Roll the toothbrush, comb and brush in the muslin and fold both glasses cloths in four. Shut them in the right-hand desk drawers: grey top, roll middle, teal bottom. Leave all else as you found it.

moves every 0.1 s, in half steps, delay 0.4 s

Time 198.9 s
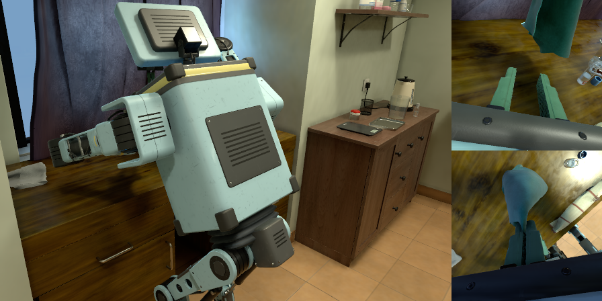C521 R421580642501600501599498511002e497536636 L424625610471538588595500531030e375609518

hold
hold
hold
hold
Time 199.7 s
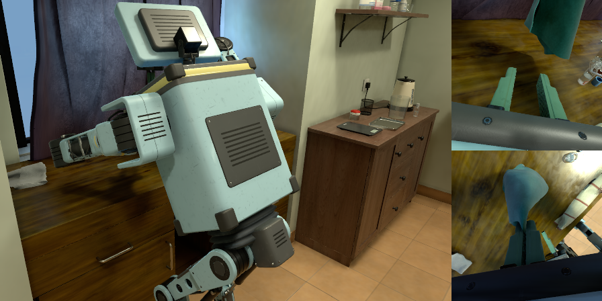C521 R421580642501600501600499503002e497536636 L424625609470538588595500532030e375609519

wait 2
L490490519502498500496
L478478540
L474474548502498502500e499476516
L472476544502498502506e497474514
L472474544504498500500e499478512
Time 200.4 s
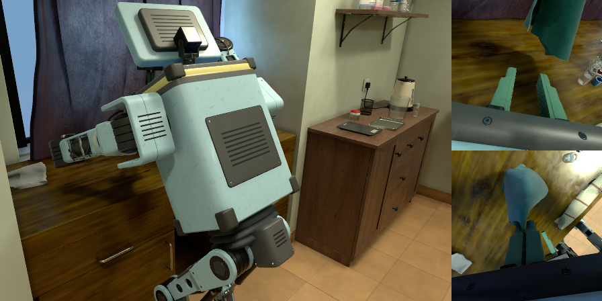C521 R421580642501600501600499503002e497536636 L423625611470537588595500533030e376609519

L474476542e501482512
L484484527502500500500
hold
hold
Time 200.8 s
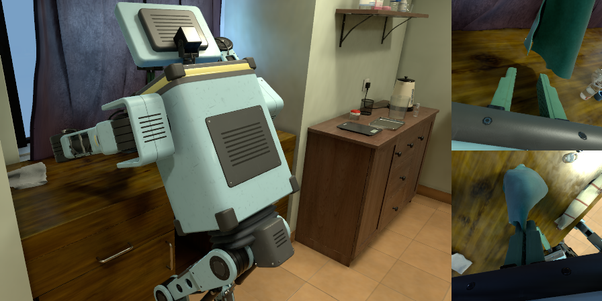C521 R421580642501600501600499503002e497536636 L417619621468535588594500534026e376604523

hold
hold
hold
hold
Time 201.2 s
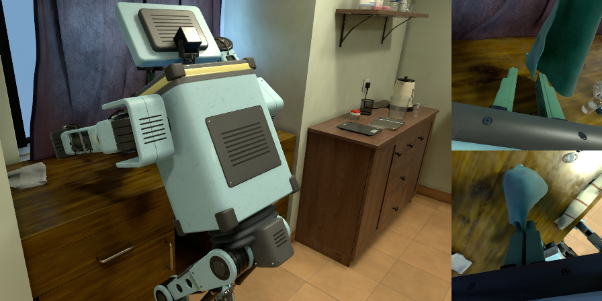C521 R421580642501600501600499503002e497536636 L415617624468534588594500534026e376602523

L496506520
L490510539
L490510549
L490508545
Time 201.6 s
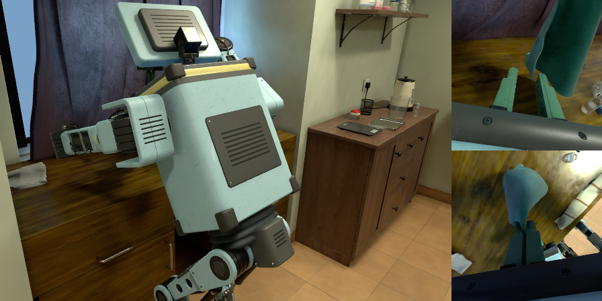C521 R421580642501600501600499503002e497536636 L415617624468534588594500534026e376602523

L496504528
hold
L500498500
hold
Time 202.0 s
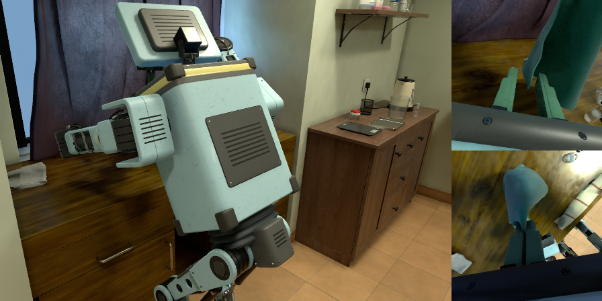C521 R421580642501600501600499503002e497536636 L413619633468534588594500534026e379603527

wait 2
L493500507e500492504
L489500515e500490504
L491500511
hold
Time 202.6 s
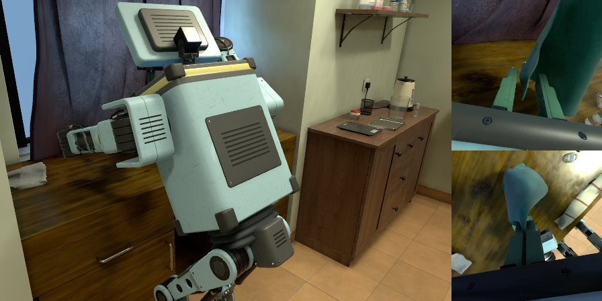C521 R421580642501600501600499503002e497536636 L413619635468534588594500534026e379603528

hold
L500500500
L500500500500500500474
hold
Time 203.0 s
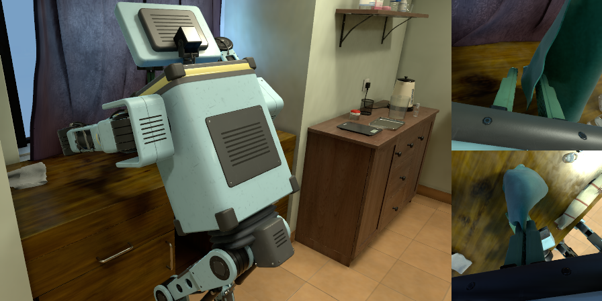C521 R421580642501600501600499503002e497536636 L411619637468534588594500534026e379602528

hold
hold
hold
hold
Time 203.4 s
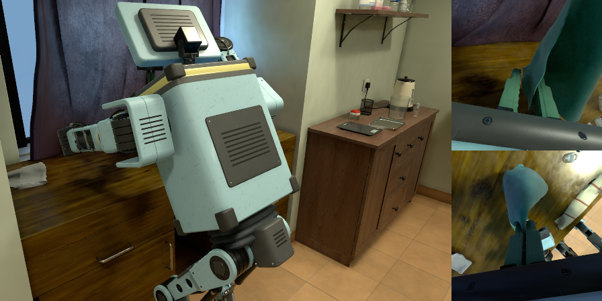C521 R421580642501600501600499503002e497536636 L411619637468534588594500534002e379602528

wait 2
R498502498500488500500 L493496493494504503500
R496504496502474498500 L485492485488510505500
R497504494502470498500 L482490480484512505500
R495504493502470498500 L482492480484512505500
R496506496502468498500e496500498 L484492480483512507500
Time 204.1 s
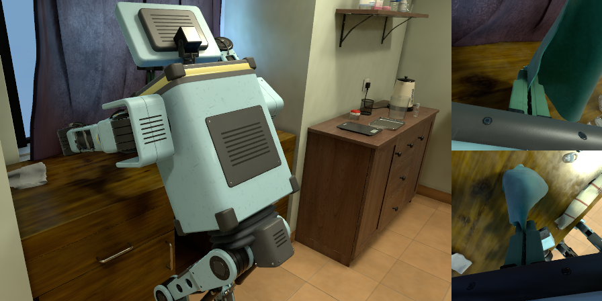C521 R421580642501600501600499509002e497536636 L410619636469536588595502532002e378601528

R496506496504468498500 L484492480483512507500
R496504496504468500500 L482494480484510505500
R494506495502468500500 L484494480484510505500
R496506498502468498500 L484492480483512507500e483456484
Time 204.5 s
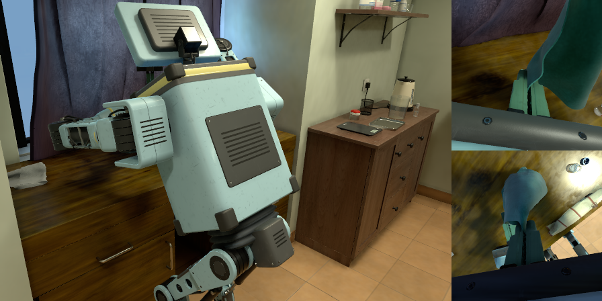C521 R420581641501600503596498529002e496537636 L407617632475545586597509524002e373594524

R496506498502468498500 L484494480483512507500
R496506496502468498500 L482492480484512505500
R494508497502468498500 L482492480484512505500
R494508497502468498500e498500498 L481490482483512507500
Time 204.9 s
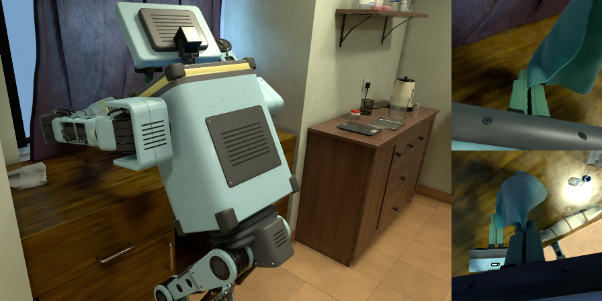C521 R419582640501600506586496551002e495538636 L404616627480554582598515515002e369586520

R496508496502470500500 L483490482483512507500
R496508496504470500500 L484490480484510505500
R496508496504468498500 L484490478484510505500
R494508495502468498500 L482490478483512507500
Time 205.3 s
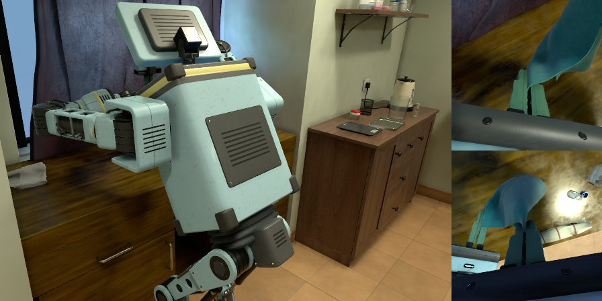C521 R418584639501600507571494570002e495539636 L400614623484563576598520504002e366579516

R494508495502468498500 L482490478483512507500
R496508496502468500500 L482490480484512505500
R496508496502468500500 L484488480484512505500
R496508496502470498500 L483486482483512507500
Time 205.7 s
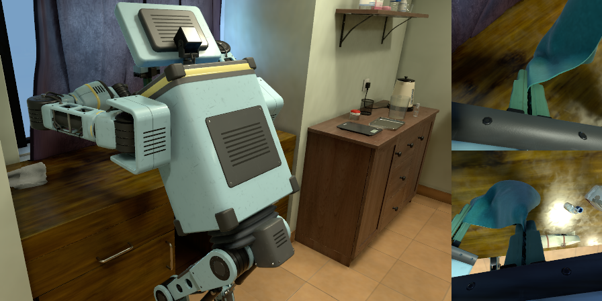C521 R418585638499600510553492584002e494540637 L396612619487571569597524493002e365573513

R494510495502470498500e498500500 L483488482483512507500
R493510493502468498500 L483488482484510505500
R493510493504468500500 L485488483484510505500
R493512493504468498500 L485488483483512507500
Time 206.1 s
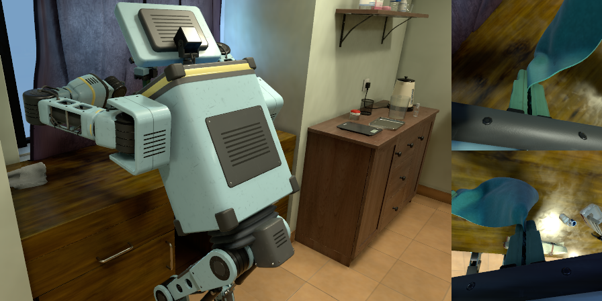C521 R417587637497599511532491594002e494542637 L392609615490578561595527482002e364568511

R493510493502468498500 L485488483483512507500
R493510493502468498500 L487488483484512505500
R495510493502470500500 L487486483484512505500
R492510495502470500500 L487486485483512507500e508474505
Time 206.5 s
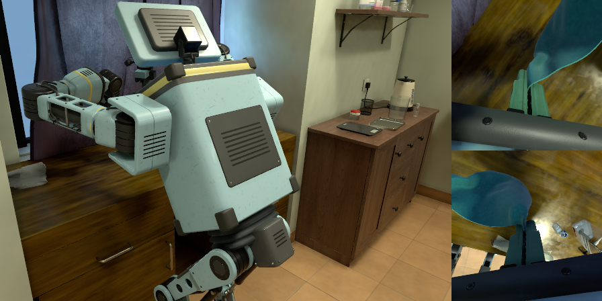C521 R415590636495599513509488599002e494542638 L389606611491585552592527471002e365565511

R493510493502468500500e498502500 L487488485483510507500e508476505
R493510493502468498500 L485488483483510507500
R493506491504468498500 L485488483483512507500
R491510491502468498500 L487488485484512505500
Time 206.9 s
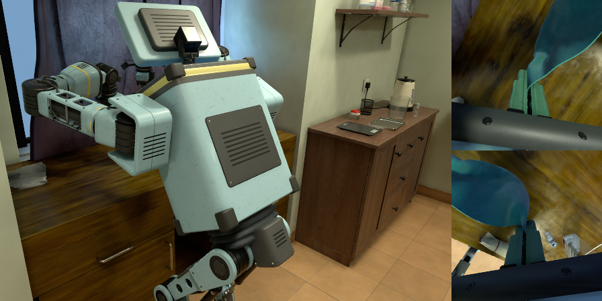C521 R413592634493599513483486598002e493545638 L386603607492591541587527458002e366561511

R491510493502468500500 L487488485484512505500
R491510493502470500500 L487488483483512507500
R493508493504470498500 L487490483483510507500
R493508491504468498500 L485490485483510507500
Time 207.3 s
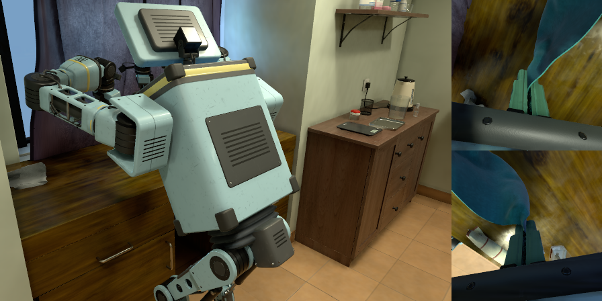C521 R412594633491599513461485591002e492545638 L383601603491595530582524448002e367557512

R491510491502468498500e496504500 L485490485484512505500
R491510491502468498500e498504500 L485488487486512505500
R493508491502470500500e496502500 L487488487486510505500
R496506496502482500500 L493492491490506503500
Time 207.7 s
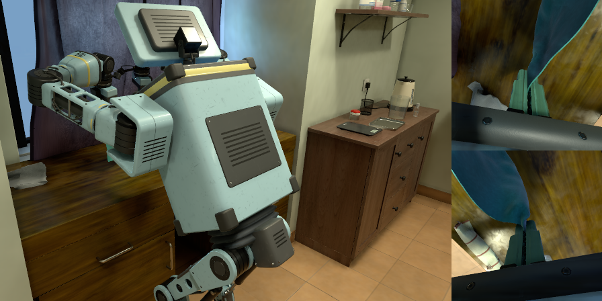C521 R410596631489599513443483580002e491547639 L380599600489597521577521440002e368555514

hold
hold
hold
hold
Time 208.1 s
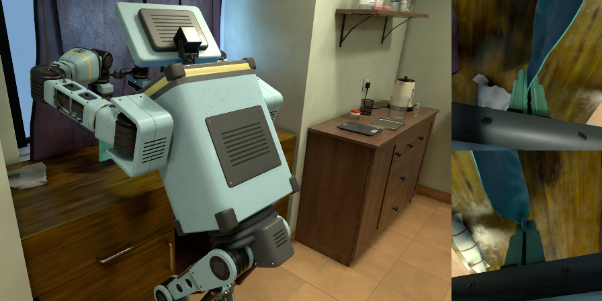C521 R409597630487598512428483568002e491548639 L378596597487598512572517433002e370553516

R500500500
hold
hold
hold
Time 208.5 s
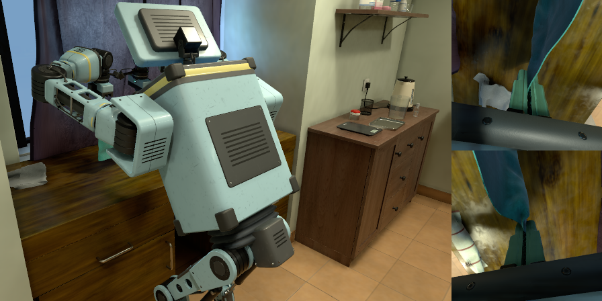C521 R409597630487598512428482567002e491548639 L378597597487598512572517433002e370553516

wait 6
B499501500
B490505500
B477512500
L503496492 B464518500
B456522500
B456522500
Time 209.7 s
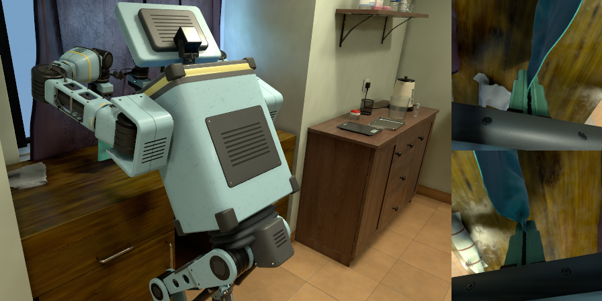C521 R409598630487598512428483568002e491548637 L378597597487599512572517433002e371553514

B464518499
B478511499
hold
hold
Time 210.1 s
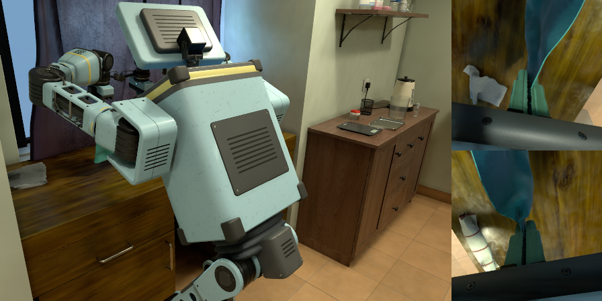C521 R415597612487598512428482568002e498548619 L384596580487598512572517433002e377553496

hold
hold
hold
hold
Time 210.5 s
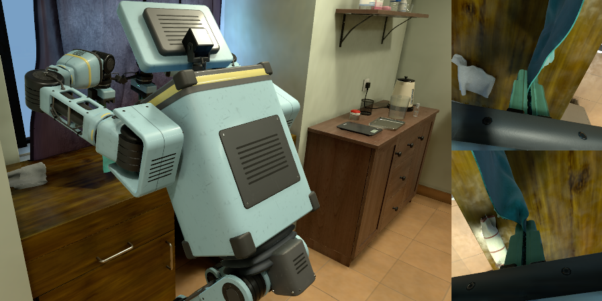C521 R418597604487598512429482568002e500548613 L387596571487598512572518433002e379553491

hold
hold
hold
hold
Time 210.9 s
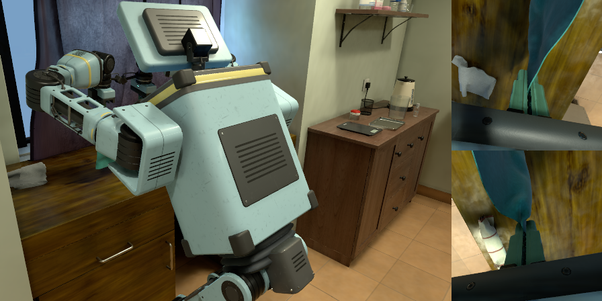C521 R418597605487598512429482568002e500548614 L387596572487598512572517433002e379553491

hold
hold
hold
hold
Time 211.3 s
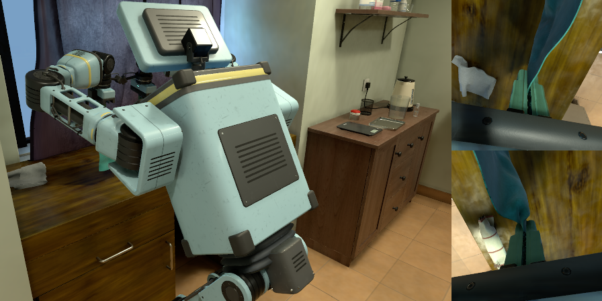C521 R418597605487598512429482568002e500548613 L387596572487598512572517433002e379553491

hold
hold
hold
hold
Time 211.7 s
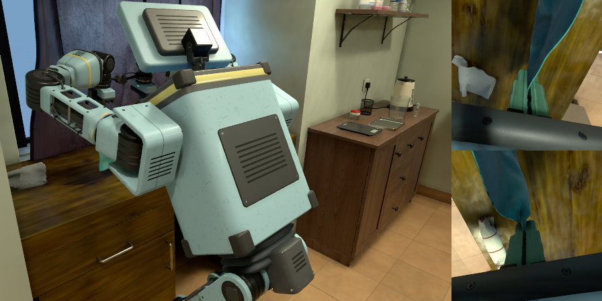C521 R418597605487598512429482568002e500548613 L387597572487598512572517433002e379553491

hold
hold
hold
hold
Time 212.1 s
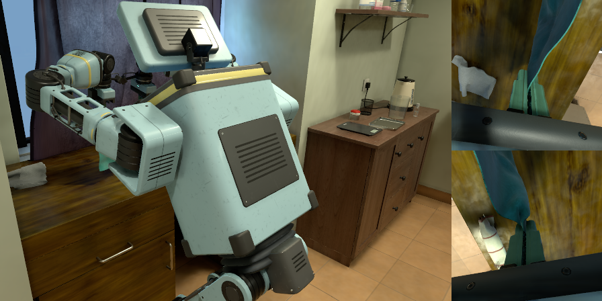C521 R418597605487598512429482568002e500548613 L387597572487598512572517433002e379553491

hold
hold
hold
hold
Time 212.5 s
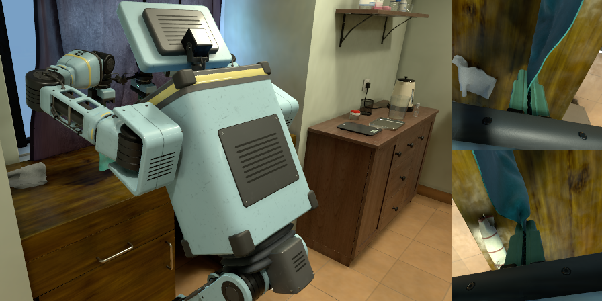C521 R418597605487598512429482568002e500548613 L387597572487598512572517433002e379553491

hold
hold
hold
hold
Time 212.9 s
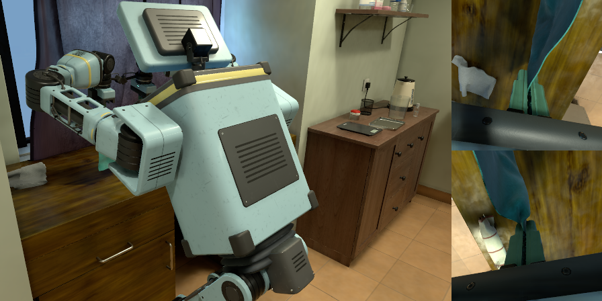C521 R418597605487598512429482568002e500548613 L387597572487598512572517433002e379553491

hold
hold
hold
hold
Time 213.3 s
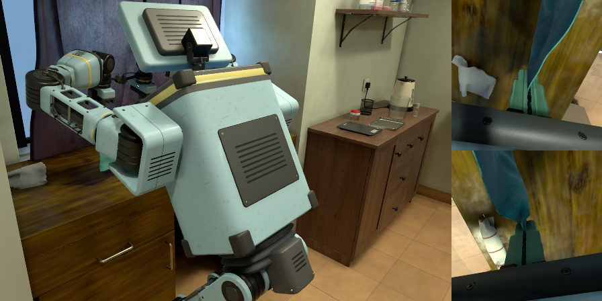C521 R418597605487598512429482568002e500548613 L387597572487598512572517433002e379553491

hold
hold
hold
hold
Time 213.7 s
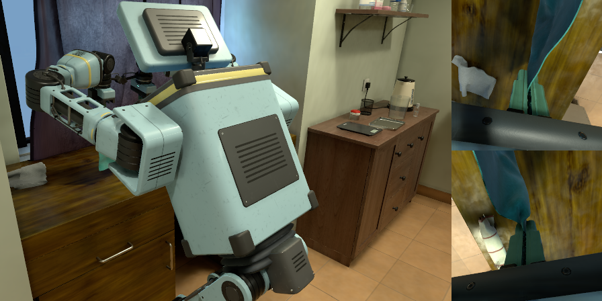C521 R418597605487598512429482568002e500548613 L387597572487598512572517433002e379553491

hold
hold
hold
hold
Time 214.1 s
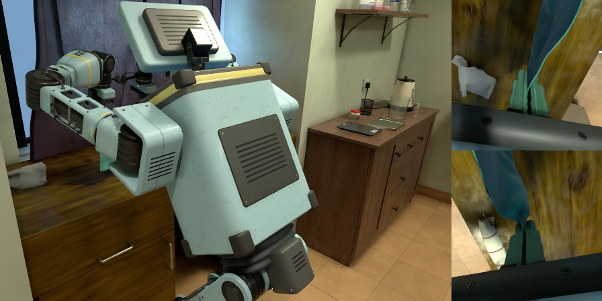C521 R418597605487598512429482568002e500548613 L387597572487598512572517433002e379553491

hold
hold
hold
hold
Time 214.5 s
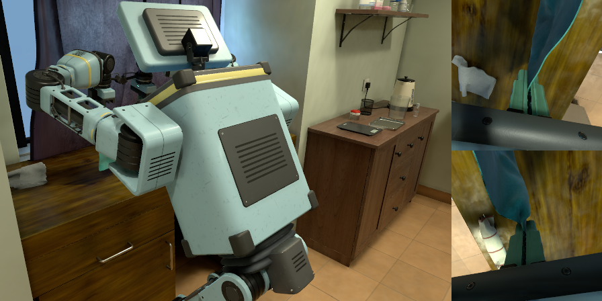C521 R418597605487598512429482568002e500548613 L387597572487598512572517433002e379553491

hold
hold
hold
R501518506 L495522506496500504500
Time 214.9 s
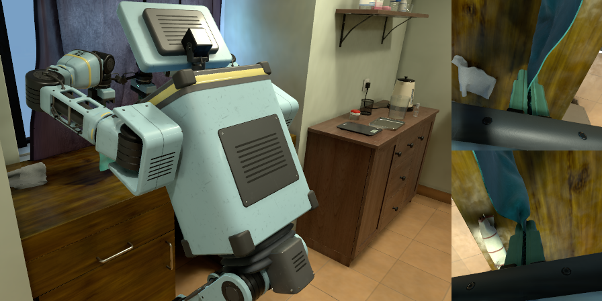C521 R418597605487598512429482568002e500548613 L387597572487598512572517433002e379553491

R503536512 L493546513491498507500
R503548516 L492558517489498511500
R505546514500500502500 L495550516491500511500
R510540499502500504500 L504542502497500508500
R517532485504500504500 L515532489502500504500
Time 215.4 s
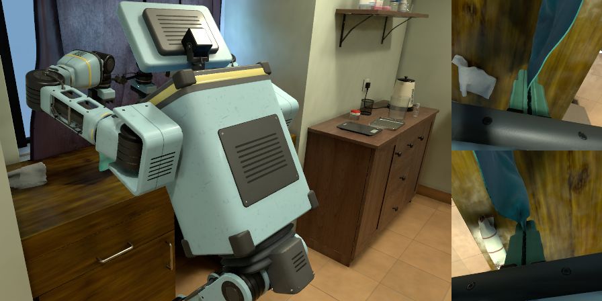C521 R418600605487598512429482568002e500550614 L386600573486598510572517433002e380555494

R518528479504498504500e515500507 L520530482504500504500
R518528481504498504500 L522530482504500504500
R520530484504500504500 L522528484504500504500e491502485
R522532482504500504500 L520528482504500504500e491502485
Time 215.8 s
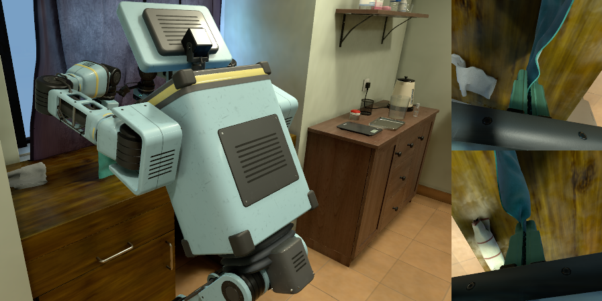C521 R420610606485598513429480568002e503554617 L387611574479598505571519432002e381558496

R524530480504500504500 L520528478504500504500e489504483
R524530476504500504500 L524530474506500505500
R524530476506500505500 L524530474506500505500
R526534476506500505500 L526532474504502504500
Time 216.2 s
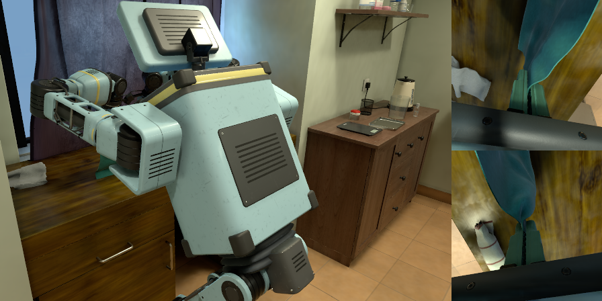C521 R424616603482597516429476567002e507555619 L391616571476597508571523433002e379559494

R524530476504500504500 L526528474504500504500
R526528476504500504500 L526528476504500504500
R526528476506500505500 L524530476506500505500
R526528476505498507500 L526530476505500507500
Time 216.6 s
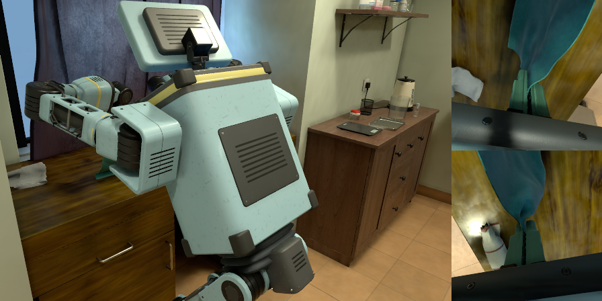C521 R430623597478596520431471566002e509557620 L397623565472595512569529434002e376562491

R528526474504498504500 L529530472503500506500
R533524471504500504500 L533528471504500504500e502506504
R533526471506500505500e500504500 L535526469504500504500e502506502
R535526471506500505500e496498498 L535524469504502504500e502506504
